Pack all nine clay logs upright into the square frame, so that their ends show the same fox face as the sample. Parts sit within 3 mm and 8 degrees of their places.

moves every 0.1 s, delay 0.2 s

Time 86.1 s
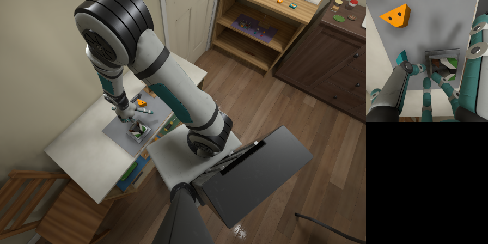C570 R422697332497600500499500400021t500481647i613464629m511515646r489515646l387463629e470546309

R474514520501459499500
R481514516501468499500
R488511511501478500500
R494506505500489501500
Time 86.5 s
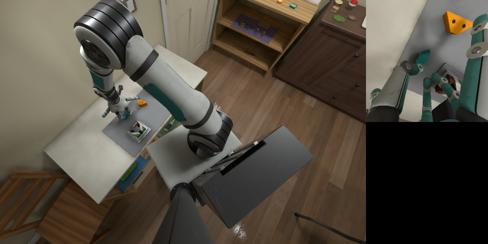C570 R411701340500600499554500416021t500481647i613464629m511515646r489515646l387463629e463554314

R499502501500496501500
hold
R501499500
hold
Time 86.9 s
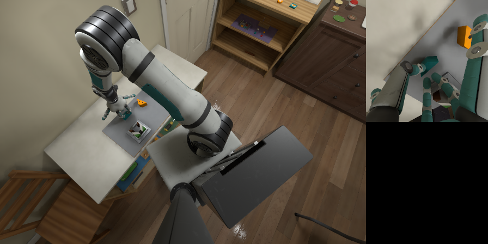C570 R407705343500600499571500430021t500481647i613464629m511515646r489515646l387463629e460559316

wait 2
Rt500496500m502503500r498502500
R501500499t500493500m504505500r496505500
R501504500
R501508500
R502510500t500499500
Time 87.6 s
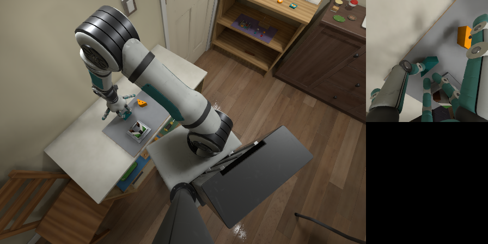C570 R407705343500600500571500430024t500479647i613464629m511516646r488516646l387463629e460559316

R502511500
R502511500
R502509500
R501504500
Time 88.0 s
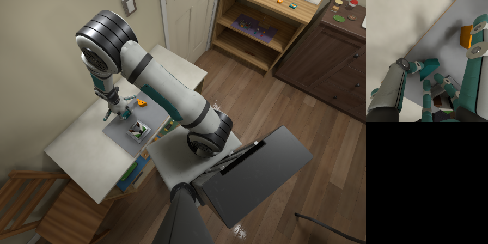C570 R407709343500600500571500430034t500475647i613464629m514520646r485520646l387463629e458562317

R500501500
hold
hold
hold
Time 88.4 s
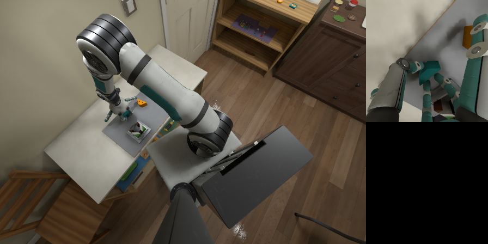C570 R407712343500600500571500430034t500475647i613464629m515520646r485520646l387463629e457564318

Rt500504500m498497500r502498500
Rt500505500m498496500r503497500
Rt500505500m497496500
Rt500505500m497496500r503496500
Rt500505500m497496500r503496500
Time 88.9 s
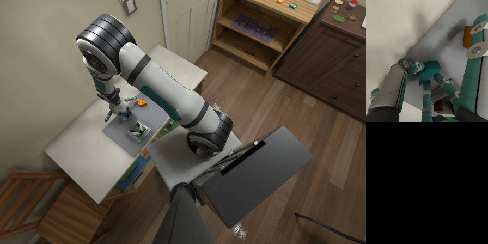C570 R407712343500600500571500430030t500478647i613464629m513519647r486519646l387463629e457564318

Rt500505500m497496500r503496500
Rt500502499m500499499r500499499
Rt500505497i498500502m498497498r502496498l501500501
Rt500509495i495501504m496494496r504493496l504501503
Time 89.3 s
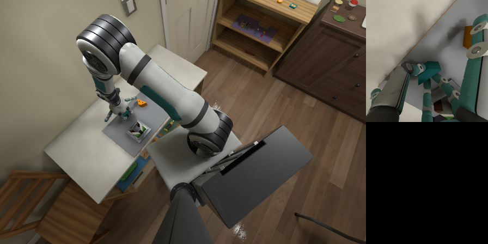C570 R407712343500600500571500430022t500482648i613464629m511515647r488517647l387463629e457564318

Rt500511494i494502505m495492495r505492495l507502506
Ri494502505
R502496499500502500500i494502505l506502505
R503491499500504500500i494502505l506502505
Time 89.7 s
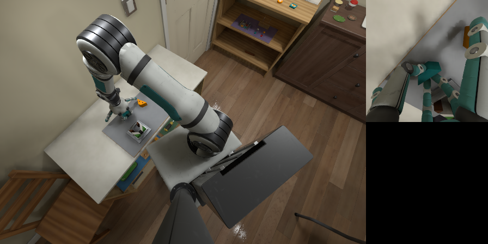C570 R407712343500600500571500430020t500483647i609465632m510515646r489516646l391465632e457564318

R504481497500511500500i494502504r504493497l506502505
R505469494500523500500i494502504l506502504
R507467491500534500500i493502504r503493497l503501502
R509474489500542500500i493502504
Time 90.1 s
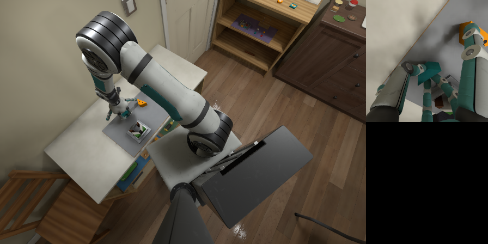C570 R408709342500600500565500424020t500483647i602467638m510515646r490516646l397467638e459561317

R509484487500547500500i493502504m497492496l503501502
R509493486500550500500i494502503
R510498486500550500500i495502503r503492496
R511499487499550500500
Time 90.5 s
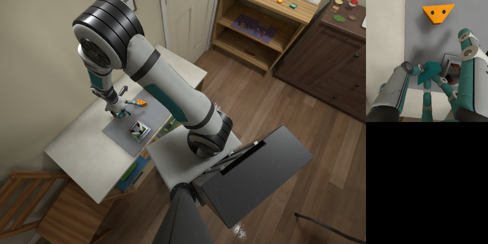C570 R411698338499600500509500400020t500483647i594469642m510515646r489516646l401468641e465552312

R510498488499550500500
R509498488499550500500
R509499487500550500500
R509498487500550500500
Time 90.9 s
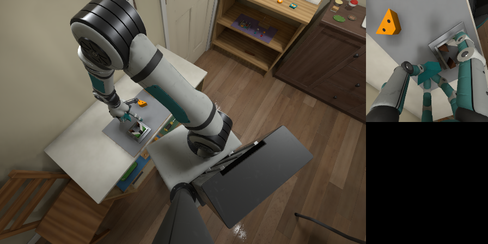C570 R415697332499600500437500422020t500483647i590471645m510515646r489516646l404469642e466549309

R510499487500549500500
R511500488499550500500
R511501488499549500500m498492496
R509502488500546500500
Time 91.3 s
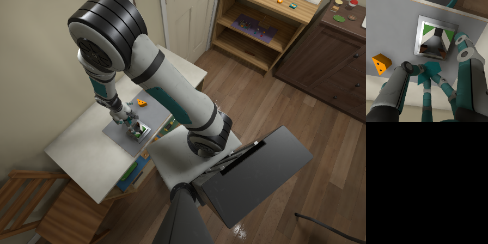C570 R419697327500600501401500487019t500483647i589471645m510515646r489516646l404469642e468547306

R507503490500538500500
R506503493500527500500
R505502496500516500500
R502500498500507501500
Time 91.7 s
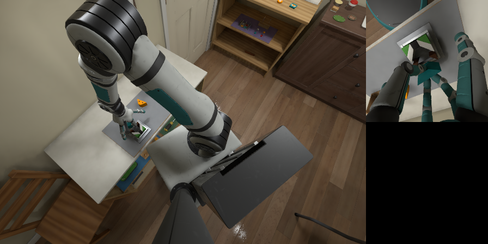C570 R422698322500600500415500552019t500483647i589471645m510514646r489516646l404469642e468546305

Rm499491497
R501499500
hold
hold
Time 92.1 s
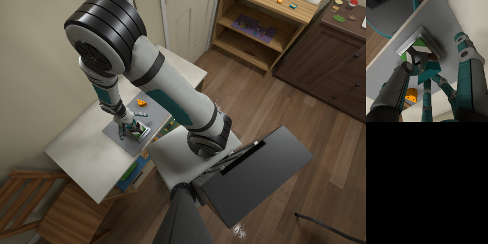C570 R423699321499600500424499565019t500483647i589471645m510514646r489516646l404469642e468546304

hold
R501501500500499499500
R501504500500498498500
R501506500500498498500r501492497
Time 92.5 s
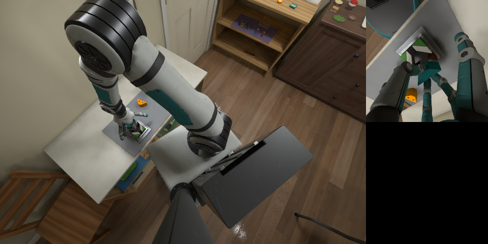C570 R423699321500600500423499564019t500483647i589471645m510514646r490516646l404469642e468546304

R501507499
R502506499
R503504499
R504504499
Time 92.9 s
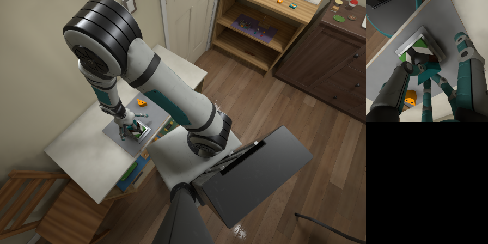C570 R423703321502600500422501563019t500482647i589471645m510514646r489515646l404469642e465548305

R504504498
R503504498
R502503499
R501503499
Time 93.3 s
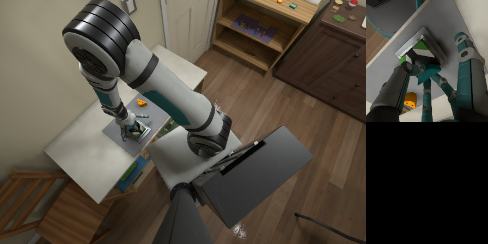C570 R424705320502600500422501563019t500482647i589471645m510514646r489515646l404469642e464550305

R501504500
R501505500
R501505500
R501504500
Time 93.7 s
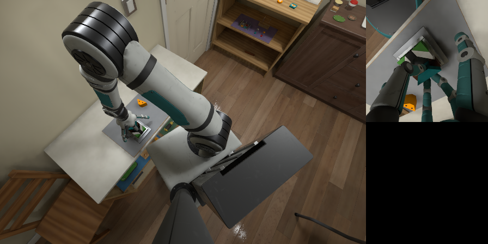C570 R424707320502600500422501563019t500482647i589471645m510514646r489515646l404469642e463551306

R500504500
R500504501
R501503500
R501502500
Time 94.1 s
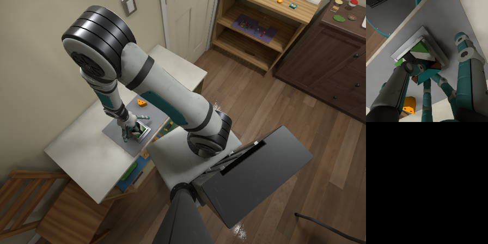C570 R424709320502600500422501563019t500482647i589471645m510514646r489515646l404469642e461553306

R501501500
R502501500
hold
hold
R501499500
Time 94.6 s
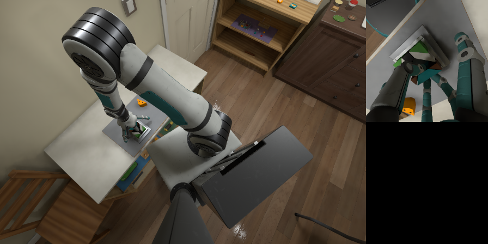C570 R424710320502600500422501563019t500482647i589471645m510514646r489515646l404469642e460554307

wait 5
Rt500511494m500491496r500493497
hold
R501499500
hold
hold
hold
Rt500509495m499493497r500494498
R501500499t500504498m500497499r500498499
R502501499t500499500m501500500r500501500
R502501499m501501500
Rt500499500r499501500
Rt500499500m501501500
R501500500t500498500m502502500r497502500
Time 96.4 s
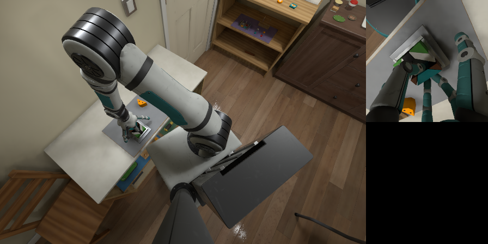C570 R424711320502600500422501563022t500480647i589471645m511515646r489516646l404469642e460554307

Rt500493499i507498496m505506500r496505500l495498497
Rt500491499i513496492m506508500r494507500l491497493
Ri518494488l488496491
Rt500497500i515495490r498503500l490497492
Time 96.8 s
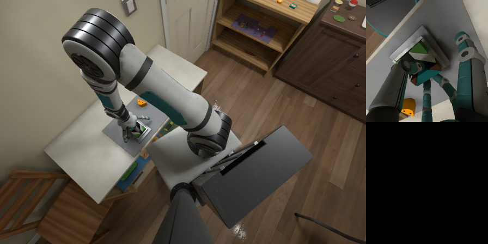C570 R424711320502600500422501563031t500476647i592470644m514518646r486519646l402468641e460554307

Ri511496492l492497493
Ri506498495l495499496
hold
Rl496499496
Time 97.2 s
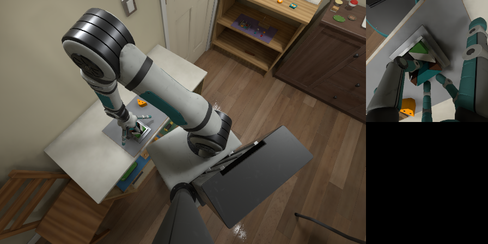C570 R424711320502600500422501563042t500471646i611464631m517523646r483523646l391464633e460554307

Ri502499498l498499498
hold
hold
R501496500
R501493499
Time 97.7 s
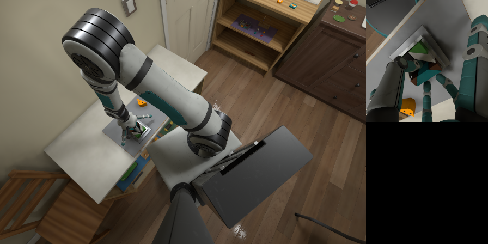C570 R424711320502600500422501563042t500471646i612463630m517523646r483524646l387463629e460554307

R502488500
R502484502500502500500
R502486509500508499500
R503492517500515499500
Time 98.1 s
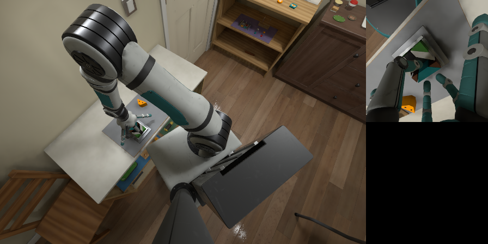C570 R424707320502600500422501563042t500471646i613463629m517523646r483524646l387463629e462552306

R505497532500527498500
R507499545500538497500
R508501553501544497500
R508501555501546497500
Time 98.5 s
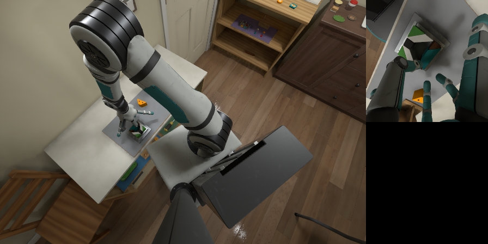C570 R425704331504600499446503584042t500471646i613463629m517523646r483524646l387463629e465551310

R508500552502544496500
R508499546503540496500
R506499534502531497500
R504498524502521498500
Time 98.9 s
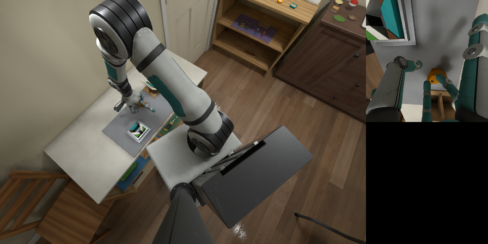C570 R428705354509600496511503599042t500471646i613463629m517523646r483524646l387463629e467556323

R503498513502510499500
R502498505501503500500
hold
hold
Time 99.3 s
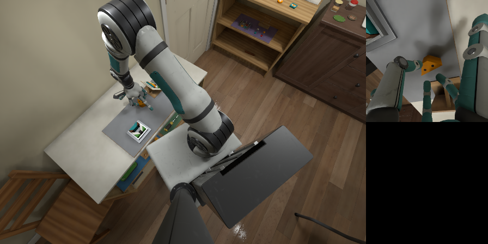C570 R429705363510599496538500593042t500471646i613463629m517523646r483524646l387463629e468559328

hold
R501500500
R501502500
R501507500
R501511500
R501513500
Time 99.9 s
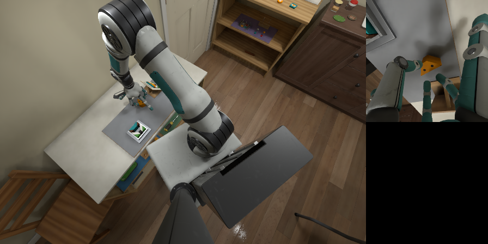C570 R429706364510599496538500593042t500471646i613463629m517523646r483524646l387463629e468559329

R501512501
R502508500
R502503500
hold
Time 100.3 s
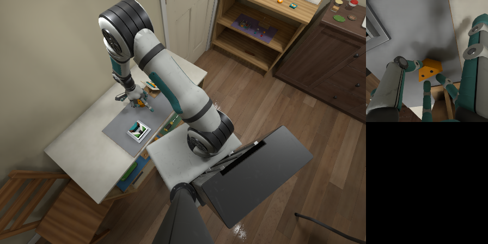C570 R429711364510599496538500593042t500471646i613463629m517523646r483524646l387463629e466563330

R501500500
hold
hold
Rt500501500m499499500r500499500
Rt500504500m497497500r502497500
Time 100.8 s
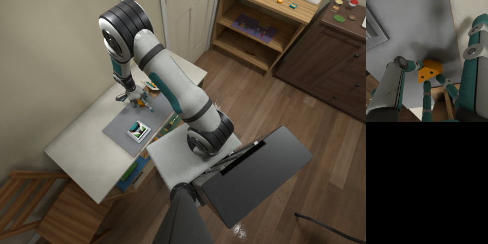C570 R429712364510599496538500593042t500471646i613463629m517523646r483524646l387463629e465564331

hold
Rt500504500m497496500r502497500
Rt500499500m497496500r502497500
Rm497496500r502497500
Rm501500500r503496500
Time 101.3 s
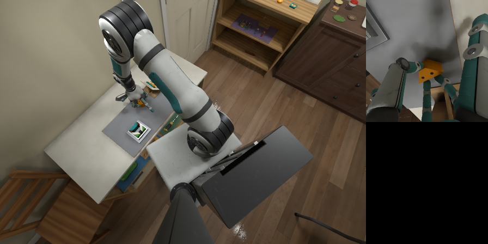C570 R429712364510599496538500593035t500474647i613463629m515521646r485521646l387463629e465564331

Rm501501500
Rm499499500r499500500
Rt500505498i499501501m497495498r501498498l501500501
Rt500509496i496501504m494492496r504495496l504501504
R501498499t500512495i493502506m494491495r506492495l507502506
R501493497500498501500l507503506
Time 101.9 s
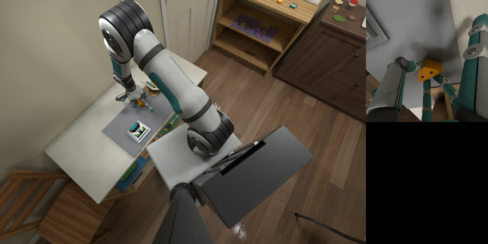C570 R429712364510599496538500593032t500473647i613463629m513518647r487518646l387463629e465564331

R501486492500494501500t500510496i494502505r504493497l506502505
R500473481501485502500i494502505r503493497l506502505
R500461468503475503500i494502505l506502505
R502458456504466504500i494502504l506502504
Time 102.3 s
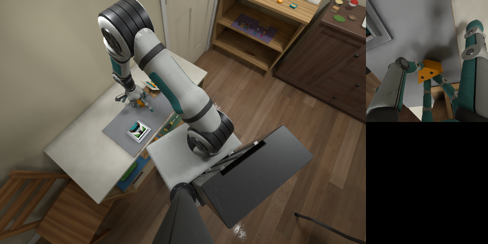C570 R429709362509600497534500594029t500474646i606465635m512517646r488518645l394466635e466561329

R504464449504460504500i497501502m496492496l503501502
R503479446505458502500
R501494446506458501500i497501502l502501501
R500506448507459500500
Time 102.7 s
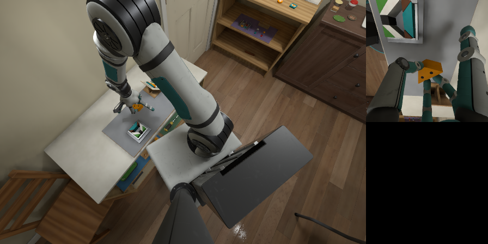C570 R429695348504600504493496600029t500474646i599467640m512517646r488517645l401468640e474544313

R501511453507463500500
R502513464505472500500l504501502
R502511477503482499500
R502507489501491499500
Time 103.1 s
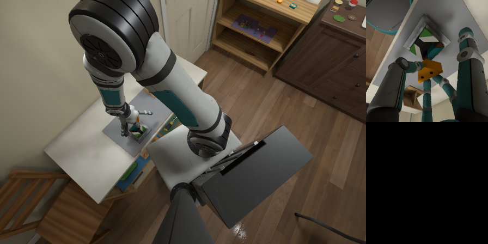C570 R429694323496599516431485571029t500474646i597468642m512517646r488517645l403469642e474540299

R501503496500497500500r503493497l503501502
hold
hold
hold
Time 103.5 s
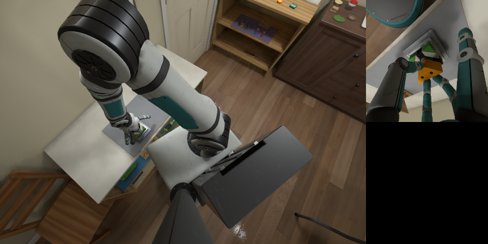C570 R429698316494598518419484557029t500474646i596468642m512517646r488517645l407470643e471542296

R502500500
R502502500499501500500m497492496r502493497l499500499
R502503500499502500500
R502503500
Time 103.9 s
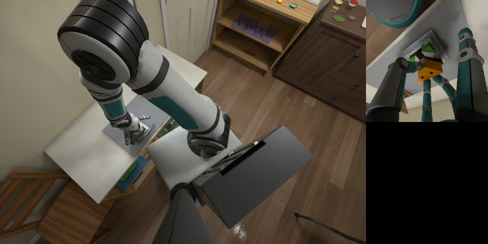C570 R429698316494598518419484557029t500474646i596468642m512517646r488517646l408470645e471542296

R503502499t500510495l502500500
hold
R502500499499500500500l503501501
R502500500
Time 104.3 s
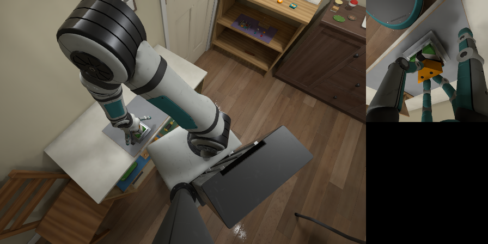C570 R430700316494598518420485559029t500474646i596468642m512517646r488517646l408470644e470543297

R502500500499500499500
R502500500499500498500
R500500501497500496500
R498501502495500494500
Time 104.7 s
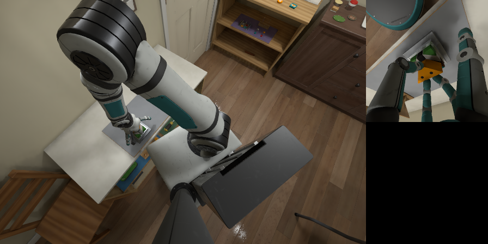C570 R430700316495599516420486559029t500474646i596468642m512517646r488517646l411471645e469543297

R498502502495500494500m498491497r502492497
R499502502496500495500
R499503501497500497500
R500504500499500498500
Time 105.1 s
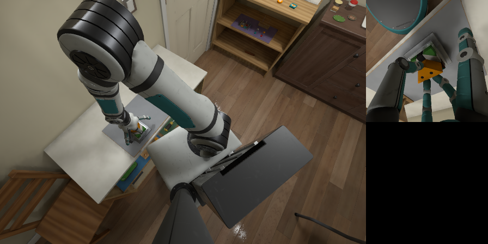C570 R430701316503599511420496559029t500474646i596468642m512517646r488517646l411471645e468545299

R501504500500500499500
R501504500
R501504501
R502504501
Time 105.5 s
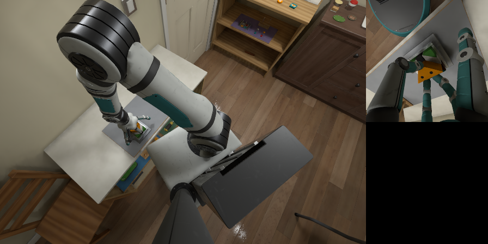C570 R429703317506599508420500559029t500474646i596468642m512517646r488517646l411471645e465547300

R502504500
R501504500
R501503500
R501501499
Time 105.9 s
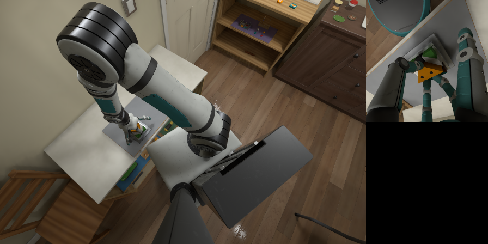C570 R429705317506599508420500559029t500474646i596468642m512517646r488517646l411471645e464549301

R501501499
hold
hold
R501499500
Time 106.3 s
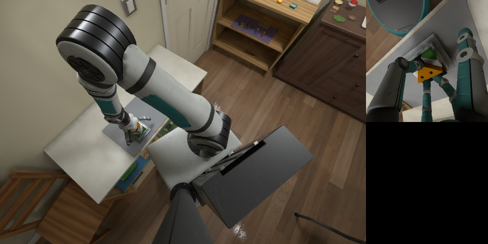C570 R429706317506599508420500559028t500473646i596468642m512516646r488516646l411471645e463550301

hold
hold
hold
Rm499492497r501493497
